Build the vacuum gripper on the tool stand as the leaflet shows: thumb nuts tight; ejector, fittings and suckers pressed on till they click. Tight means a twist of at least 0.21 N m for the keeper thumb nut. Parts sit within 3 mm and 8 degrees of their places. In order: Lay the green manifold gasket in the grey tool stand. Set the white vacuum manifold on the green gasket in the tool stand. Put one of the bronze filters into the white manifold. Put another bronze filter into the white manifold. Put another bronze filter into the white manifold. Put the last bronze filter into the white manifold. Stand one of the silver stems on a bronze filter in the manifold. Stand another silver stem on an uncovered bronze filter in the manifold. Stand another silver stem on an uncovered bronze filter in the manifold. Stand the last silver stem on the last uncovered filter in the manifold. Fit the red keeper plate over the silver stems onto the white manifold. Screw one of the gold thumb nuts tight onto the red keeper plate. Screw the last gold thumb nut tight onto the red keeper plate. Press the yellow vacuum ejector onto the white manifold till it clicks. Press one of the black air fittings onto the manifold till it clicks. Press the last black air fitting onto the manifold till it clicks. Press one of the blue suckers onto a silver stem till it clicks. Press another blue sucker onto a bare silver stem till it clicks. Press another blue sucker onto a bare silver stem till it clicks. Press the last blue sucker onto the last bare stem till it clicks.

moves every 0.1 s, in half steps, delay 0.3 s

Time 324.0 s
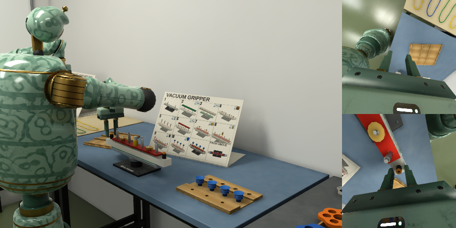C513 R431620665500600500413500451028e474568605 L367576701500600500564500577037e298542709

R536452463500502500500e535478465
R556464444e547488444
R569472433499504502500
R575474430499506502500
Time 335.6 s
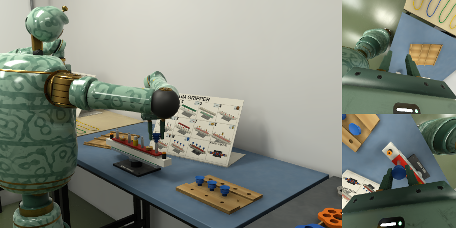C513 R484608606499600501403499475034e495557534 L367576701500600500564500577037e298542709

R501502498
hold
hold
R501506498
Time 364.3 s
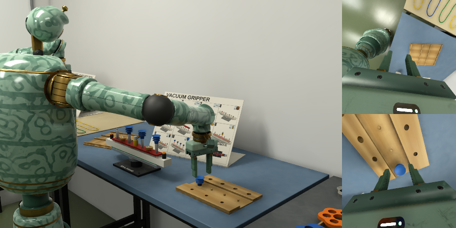C513 R527634580500600500413500451051e490559520 L367576701500600500564500577037e298542709

R493530508
R498528504
R500522500
R498514499
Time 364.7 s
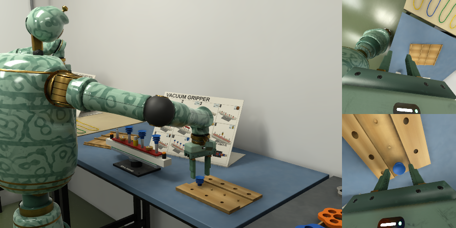C513 R525638583500600500413499451051e491561522 L367576701500600500564500577037e298542709

hold
R500500500
R500500500500500500460
R500500500500500500460
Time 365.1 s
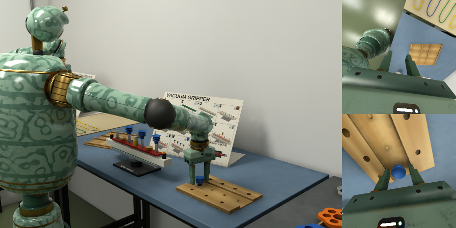C513 R525643583500600500413499451051e491563524 L367576701500600500564500577037e298542709

R500498500500500500460
R501498498500500500490
R500500500500500500490
R498500499500500500490
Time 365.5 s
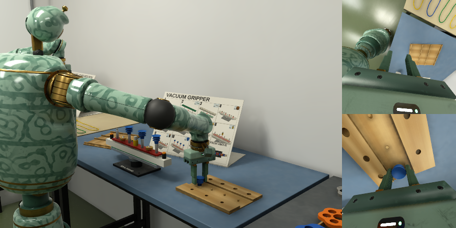C513 R525643583500600500413499451034e491563524 L367576701500600500564500577037e298542709

hold
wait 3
R498478504
R495456509
R486444526
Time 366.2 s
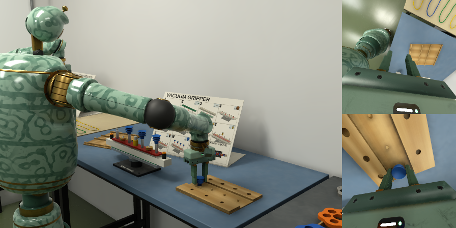C513 R525643583500600500413499451034e491563524 L367576701500600500564500577037e298542709

R477440547
R470436563
R466434570
R461434570
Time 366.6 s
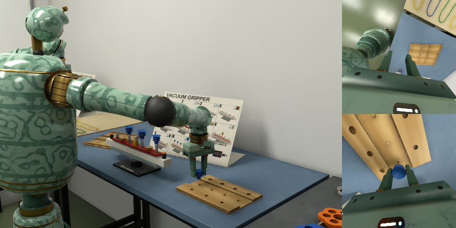C513 R523636586500600500413500451034e491560524 L367576701500600500564500577037e298542709

R457438570
R450442571
R444446569
R438452566
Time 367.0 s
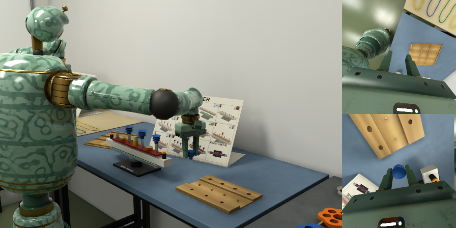C513 R516621601500600499413500451034e494556532 L367576701500600500564500577037e298542709

R433458564
R429462563
R425464561
R425464561
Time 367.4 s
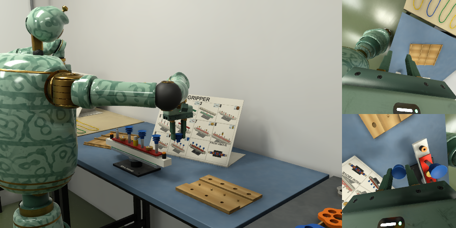C513 R504609616500600499413500451034e497552544 L367576701500600500564500577037e298542709

R425464561
R422468560
R419472556501500498500
R415480551
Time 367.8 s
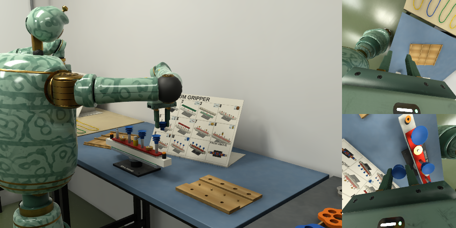C513 R487601630500600499413499451034e497549558 L367576701500600500564500577037e298542709

R410490547
R406502537e477516567
R403512531
R409520525
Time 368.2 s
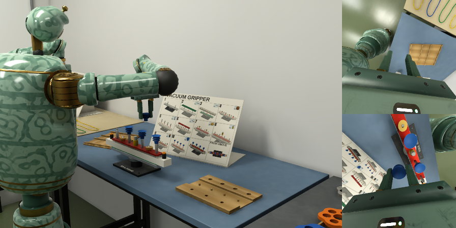C513 R469595642501600499413500451034e494546574 L367576701500600500564500577037e298542709

R419524522
R448530512
R477534504
R496524500
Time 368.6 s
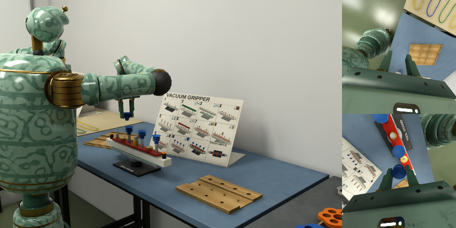C513 R449597650501600499413500451034e488550589 L367576701500600500564500577037e298542710

R498510499
hold
hold
hold
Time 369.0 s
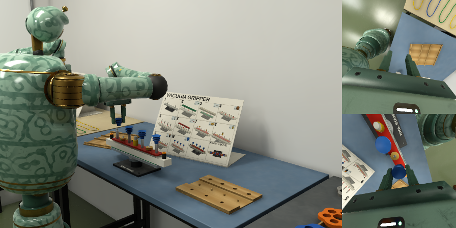C513 R441603651500600499413500451034e485554594 L367576701500600500564500577037e298542709

hold
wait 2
R493504512
R489510524499500502500
R489514524
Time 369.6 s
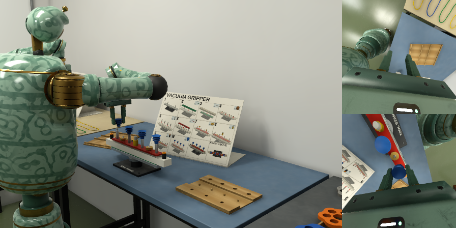C513 R441604652500600500413500451034e485554594 L367576701500600500564500577037e298542709

R490514518
R493512508
R499510502
R500508500
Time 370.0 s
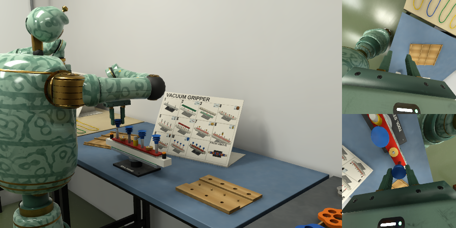C513 R439606655500600499413499451034e483555597 L367576701500600500564500577037e298542709

hold
hold
hold
R501504498
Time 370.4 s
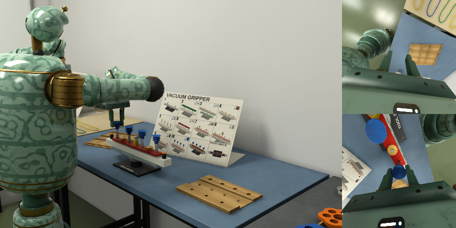C513 R439608657499600499413499451034e482557598 L367576701500600500564500577037e298542709

R501510498
R501512498
R501516498
R501520498
R501524498
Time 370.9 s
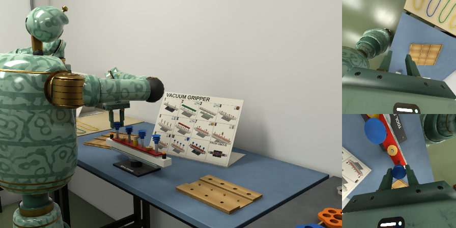C513 R439609657500600499413499451034e482557598 L367576701500600500564500577037e298542709

hold
hold
hold
R503516499
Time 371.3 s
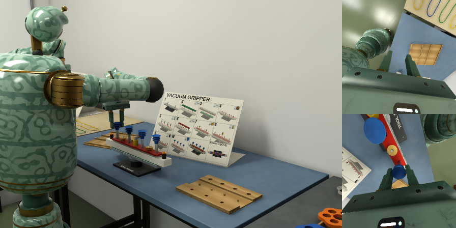C513 R438609657500600500413500451034e482557598 L367576700500600500564500577037e298542709

R501508498
R501502498
R501496498
R501494498
hold
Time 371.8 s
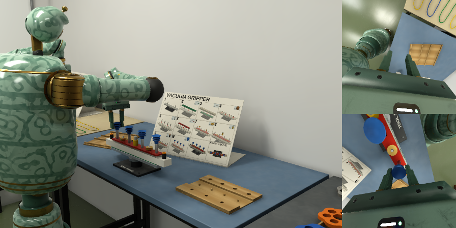C513 R438609657500600500413500451034e482557598 L367577701500600500564500577037e298543709

R501492498
hold
hold
R501496498
R501500498499500502514
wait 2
R500500500
Re501506498
